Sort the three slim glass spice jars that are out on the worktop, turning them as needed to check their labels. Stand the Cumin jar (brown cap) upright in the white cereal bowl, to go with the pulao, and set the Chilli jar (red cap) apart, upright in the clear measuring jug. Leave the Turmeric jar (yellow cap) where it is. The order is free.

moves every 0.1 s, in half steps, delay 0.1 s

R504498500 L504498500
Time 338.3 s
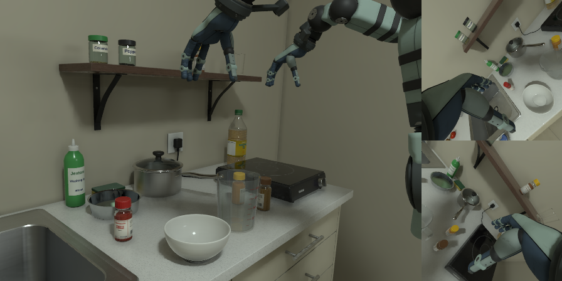C510 R556497493500600501427500568081t513490603i518589604m503589605r489590602e639467461 L501497402500600499573500432081t513510603i518411604m503411605r489410602e583461379

L496508504t500497501i500503501m500504500r500504500
L482524513t500493501i500507501m500507500r500507500
R502500499 L465544524t500490501i500510501m500510500r500510500
L452562535t500494500i500505500m500505500r500505500
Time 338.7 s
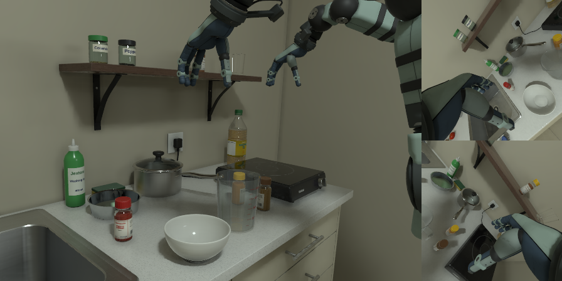C510 R557496492500600501427500568081t513490603i518589604m503589605r489590602e638467461 L497502404500600499573499432073t513503605i518419606m503418605r490417602e579463382

L443572539t500496500i500504500m500505500r500505500
L440576541t500496500m500502500r500504500
L440576541t500481500i500510501m500506500r500503500
L442576540t500499500i500501500m500502500
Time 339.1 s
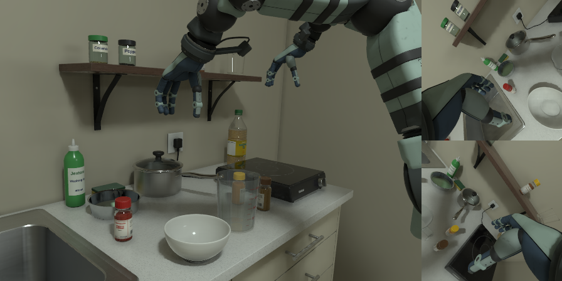C510 R556497493500600501427500568081t513490603i518589604m503589605r489590602e638467461 L485517412501600499573499432063t513498605i518423606m503422605r490422602e570466387

L442574540t500489500i500507500m500505500
L443574542t500508499i500497499m500499500
L443576542
L442576540
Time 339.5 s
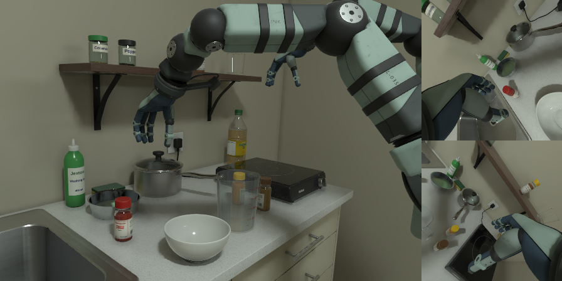C510 R556497492500600501427500568081t513490603i518589604m503589605r489590602e639466461 L472534421501600499573499432054t513493605i518426606m503425605r490423602e557475393

L440576541t500503500i500498500
L441576543
L444572541
L449566536
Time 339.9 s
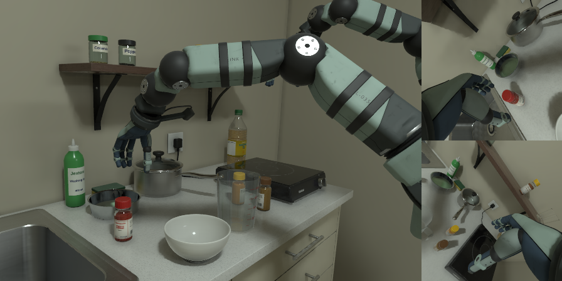C510 R556497492500600501427500568081t513490603i518589604m503589605r489590602e639466461 L457553431501600499573499432062t513498604i518423605m503423605r490423602e540492395

L461552528
L474536520
L488518512
L498506505
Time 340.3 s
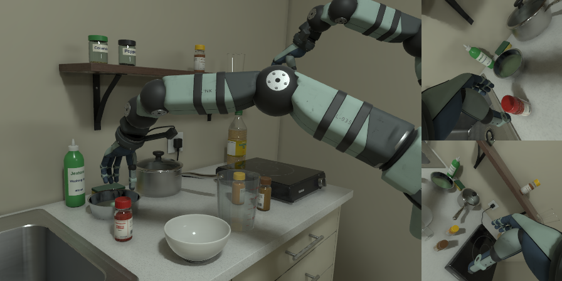C510 R556497492500600501427500568081t513490603i518589604m503589605r489590602e639466461 L450562435500600500574499432062t513498604i518423605m503423605r490423602e533502394

hold
hold
hold
hold
L506498499
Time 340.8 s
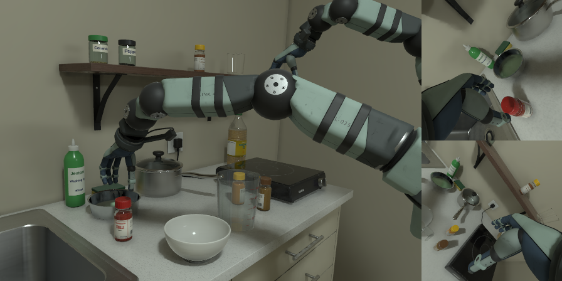C510 R556497492500600501427500568081t513490603i518589604m503589605r489590602e639466461 L450562436500600500574500432062t513498604i518423605m503423605r490423602e532504394

L509496500
hold
hold
hold
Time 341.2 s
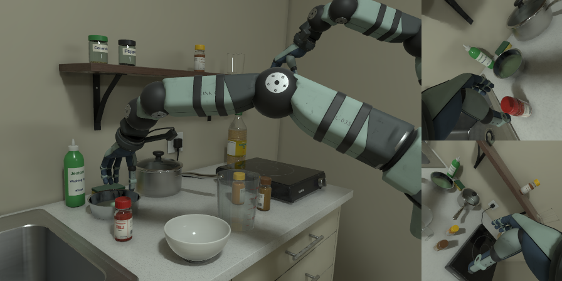C510 R556497492500600501427500568081t513490603i518589604m503589605r489590602e639466461 L450562436500600500574500432062t513498604i518423605m503423605r490423602e532503394

L506500499
L507512496
L509524496
L509534496
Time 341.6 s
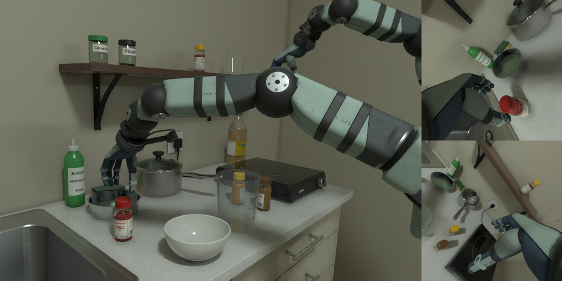C510 R556497492500600501427500568081t513490603i518589604m503589605r489590602e639466461 L451564435500600500574500432062t513498604i518423605m503423605r490423602e533503395

L507538496
L504532498
L504524500
L504510500501500502500
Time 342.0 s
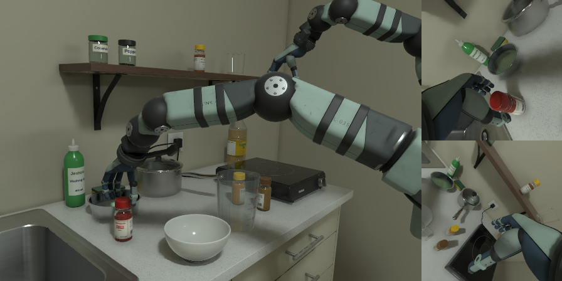C510 R556497492500600501427500568081t513490603i518589604m503589605r489590602e639466461 L451572435500600500574500432062t513498604i518423605m503423605r490423602e532505397

hold
hold
L504498500
Lt500498500i500501500m500502500r500502500
Lt500494500i500505500m500505500r500505500
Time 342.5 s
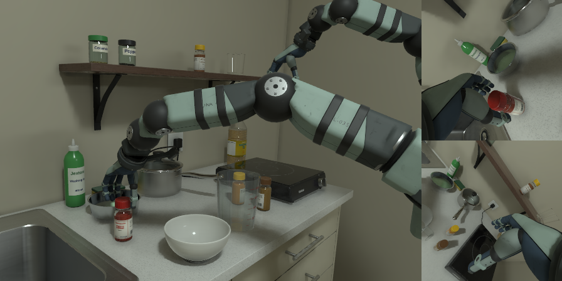C510 R556497492500600501427500568081t513490603i518589604m503589605r489590602e639466461 L451572435499600500573501432062t513498604i518423605m503423605r490423602e533505397

Lt500491500i500508500m500508500r500508500
Lt500490500i500510500m500510500r500510500
Lt500489500i500511500m500511500r500511500
Lt500496500i500502500m500501500r500505500
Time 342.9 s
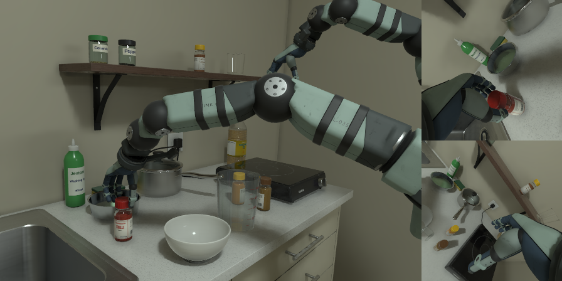C510 R556497492500600501427500568081t513490603i518589604m503589605r489590602e639466461 L451572435500600500574500432042t513488605i518433605m503433605r490433602e533505397

Lt501483497i500509499m500504499r500504500
Lt503469490i499517496m500509498r500504500
L504494500t504462484i499523493m500513496
L504474500t504466485
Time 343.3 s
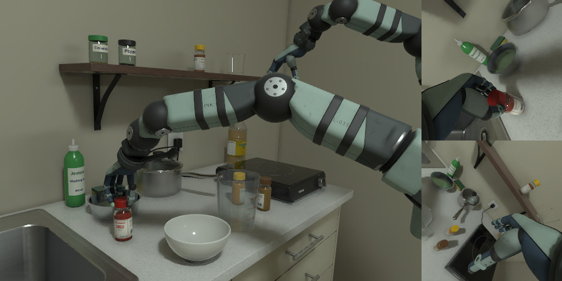C510 R556497492500600501427500568081t513490603i518589604m503589605r489590602e639466461 L451572435500600500574500432032t513480604i518436605m503435605r490439602e533505397

L509450500t502471489i500522494m501514496r500503500
L522422505500504500500t501478493i500517496m501512497
L538406510500512500500t501483495i499514497m501509498
L554404515500522500500t500488497i499510498m501507499e524458495
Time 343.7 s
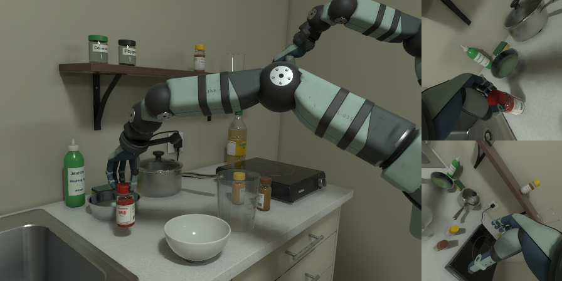C510 R556497492500600501427500568081t513490603i518589604m503589605r489590602e639466461 L455558436500600500571500429032t513481604i518437605m503436605r490443602e536497396

L567416518500532500500t500491498i499508499m501505499
L571432521500536500500t500494499i499506499
R503500501 L569444522500536500500t499498500i499503500m500503500
L569454522499538498500t500493499i500505499m500504499
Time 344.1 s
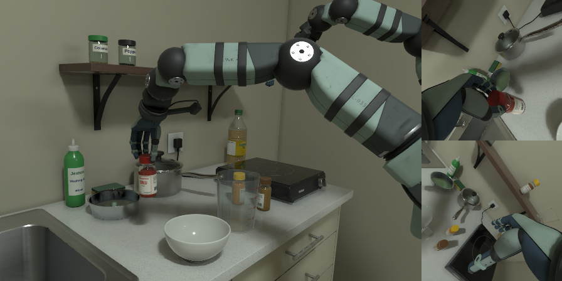C510 R556497492500600501427500568081t513490603i518589604m503589605r489590602e639466461 L467544440499600501554501416033t513483605i518437605m503437605r490443602e541490395

L571460521499538498500t500487497i500507499m500505499
L570464519500538500500t501486497i500507499
L571466521500536500500t501487497
L573470522500536500500
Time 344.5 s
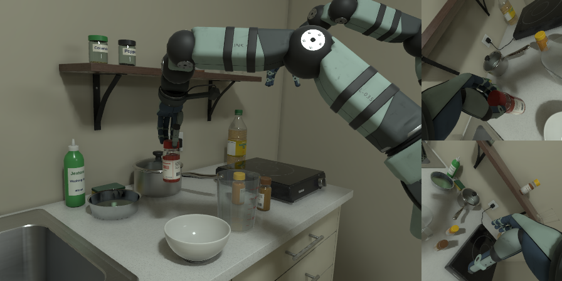C510 R556497492500600501427500568081t513490603i518589604m503589605r489590602e639466461 L481536445500600500528500404033t513482604i518438605m503437606r490443602e545485394

L576474523500538500500t500490498e513482491
L579476524499538498500e514480484
L581478525499536498500e518478487
L591482526500536500500e529476495
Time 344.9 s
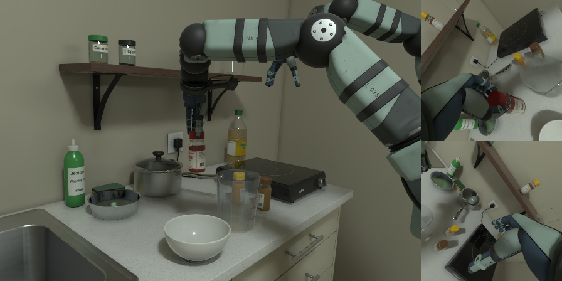C510 R556497493500600501427500568081t513490603i518589604m503589605r489590602e639466461 L497531450500600500501500400033t513483604i518438606m503437606r490443602e550480393

L600484531500534500500e538476506
L598492532500524500500e549478518
L590502529500512500500e556480524
L568512520e546486522
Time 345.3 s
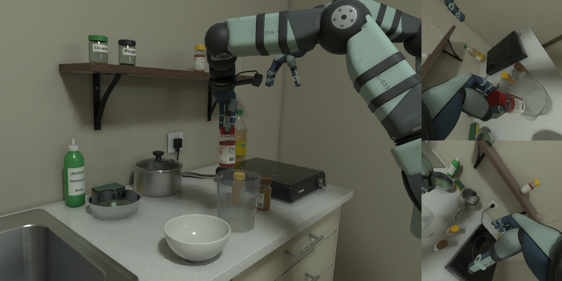C510 R556497493500600501427500568081t513490603i518589604m503589605r489590602e639466461 L516529456500600500480500402033t512483604i518438606m503437606r490443602e559474394

L543514510500502500500e529494519
L520508504
hold
hold
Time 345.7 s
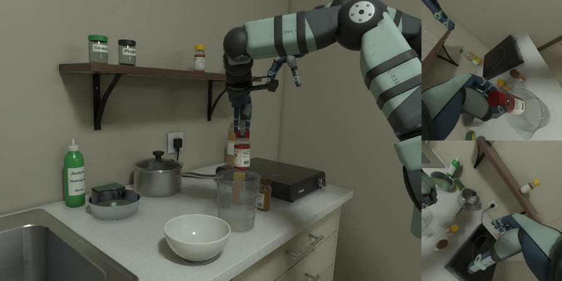C510 R556497493500600501427500568081t513490603i518589604m503589605r489590602e639467461 L524531459500600500478500402033t512483604i518438606m503437606r490443602e568472397

hold
L504498498
hold
hold
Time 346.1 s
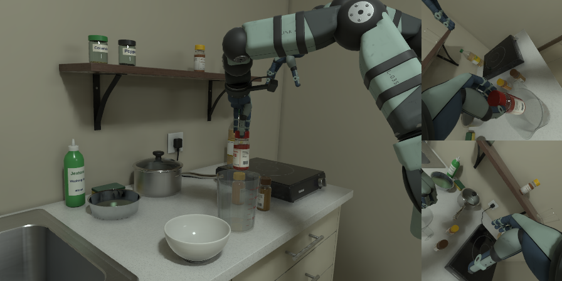C510 R556497493500600501427500568081t513490603i518589604m503589605r489590602e639467461 L524531459500600500478500402033t512483604i518438606m503437606r490443602e568472397

hold
L502516499
L503538501
L503564501
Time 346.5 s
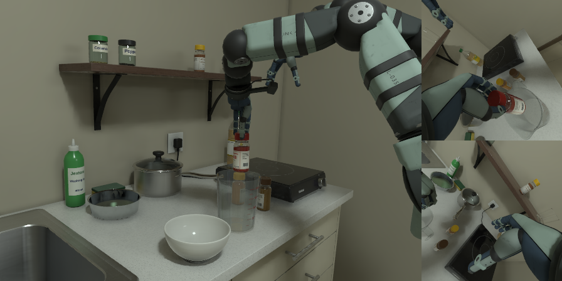C510 R556497493500600501427500568081t513490603i518589604m503589605r489590602e639467461 L524535459500600500478500402033t512483604i518438606m503437606r490443602e568472399

L503582501
L502590499
L502592499500500500500
L502588499
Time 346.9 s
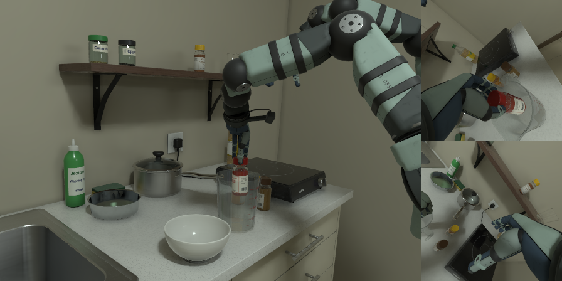C510 R556497493500600501427500568081t513490603i518589604m503589605r489590602e639467461 L524552459500600500478500402033t512483604i518438606m503437606r490443602e567476404

L502576499
L504560498
L504544498
L504530498
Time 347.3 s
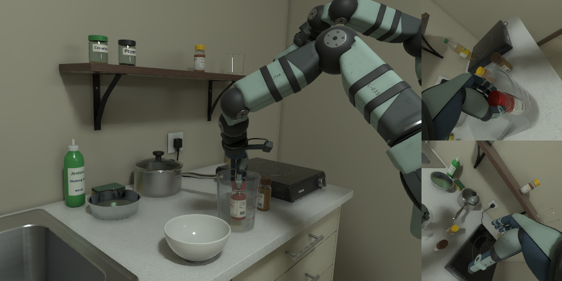C510 R556497493500600501427500568081t513490603i518589604m503589605r489590602e639467461 L524568459500600500478500402033t512483604i518438606m503437606r490443602e564482410

L502520499
L502510499
hold
hold
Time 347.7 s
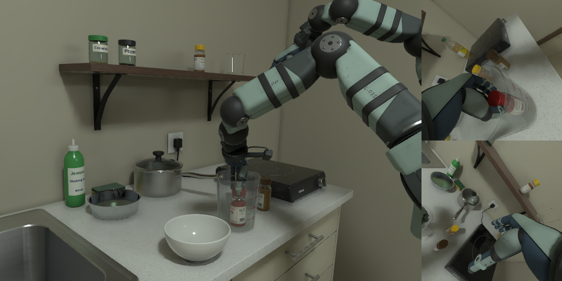C510 R556496493500600501427500568081t513490603i518589604m503589605r489590602e639466461 L524571459500600500478500402033t512483604i518438606m503437606r490443602e562484411

hold
L502502499t501491499i499505499m501504499
Lt500497500i500502500m500501500
Lt500501500i500499500m500499500
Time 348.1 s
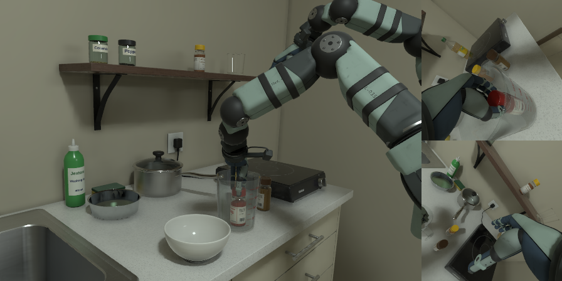C510 R556497493500600501427500568081t513490603i518589604m503589605r489590602e639467461 L524571459500600500478500402034t513484605i518438605m503437605r490443602e562484411

Lr500499500
Li500499500m500499500r500498500
Lt500501500i500499500m500498500r500498500
Lt500503500i500496500m500497500r500496500
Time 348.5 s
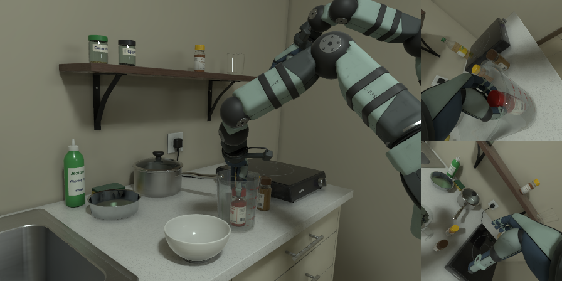C510 R556497493500600501427500568081t513490603i518589604m503589605r489590602e639467461 L524572459500600500478500402037t513485605i518436606m503435606r490441602e562484411

Lt500507500i500493500m500494500r500491500
Lt500507500r500489500
Lt500504500
hold
